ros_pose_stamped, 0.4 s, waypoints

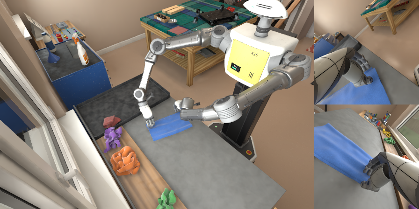R 636 -289 27, 0 1 -100, 24 97 1, 27, tips 15 29 135, 25 72 136, 6 73 135, -11 74 132. L 401 -231 25, -1 -4 -100, 24 97 -4, 27, tips 15 -29 135, 25 -73 135, 7 -72 135, -12 -73 131. Base. Camera 1027 448 1061, -37 -59 -72, -81 59 -7
right_pose: {position: {x: 0.6355, y: -0.2894, z: 0.0272}, orientation: {x: -0.120, y: -0.993, z: -0.004, w: 0.001}}
right_gripper: {position: 0.0272}
right_thumb: {thumb_x: 0.0150, thumb_y: 0.0291, thumb_z: 0.1346}
right_index: {index_x: 0.0245, index_y: 0.0723, index_z: 0.1357}
right_middle: {middle_x: 0.0063, middle_y: 0.0728, middle_z: 0.1350}
right_ring: {ring_x: -0.0110, ring_y: 0.0735, ring_z: 0.1317}
left_pose: {position: {x: 0.4005, y: -0.2311, z: 0.0252}, orientation: {x: -0.121, y: -0.992, z: 0.021, w: 0.002}}
left_gripper: {position: 0.0271}
left_thumb: {thumb_x: 0.0150, thumb_y: -0.0292, thumb_z: 0.1347}
left_index: {index_x: 0.0250, index_y: -0.0726, index_z: 0.1353}
left_middle: {middle_x: 0.0066, middle_y: -0.0724, middle_z: 0.1351}
left_ring: {ring_x: -0.0115, ring_y: -0.0731, ring_z: 0.1310}
base: {forward: 0.0000, left: 0.0000, turn_left: 0.000}

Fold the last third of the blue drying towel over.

right_pose: {position: {x: 0.6349, y: -0.2887, z: 0.0212}, orientation: {x: -0.120, y: -0.993, z: -0.004, w: 0.001}}
right_gripper: {position: 0.0274}
right_thumb: {thumb_x: 0.0151, thumb_y: 0.0288, thumb_z: 0.1347}
right_middle: {middle_x: 0.0064, middle_y: 0.0726, middle_z: 0.1345}
left_pose: {position: {x: 0.4009, y: -0.2299, z: 0.0199}, orientation: {x: -0.121, y: -0.992, z: 0.021, w: 0.001}}
left_gripper: {position: 0.0273}
left_thumb: {thumb_x: 0.0150, thumb_y: -0.0284, thumb_z: 0.1337}
left_index: {index_x: 0.0252, index_y: -0.0724, index_z: 0.1354}
left_middle: {middle_x: 0.0066, middle_y: -0.0728, middle_z: 0.1352}
left_ring: {ring_x: -0.0116, ring_y: -0.0734, ring_z: 0.1310}
